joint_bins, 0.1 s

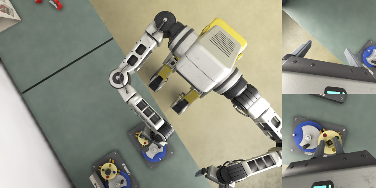R joints 83 0 -87 88 -119 97 73, 455 66 78, 37 -9 -93, 18 -97 17, 31. L joints -14 79 22 127 -113 86 49, 391 407 124, 42 13 -90, 29 -96 0, 110. Torso joints 394. Base. Camera 416 -24 1115, -10 -8 -99, -69 72 1

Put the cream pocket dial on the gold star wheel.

128 129 128 129 128 128 128 0 128 128 128 128 128 128 128 255 128 128 128 128
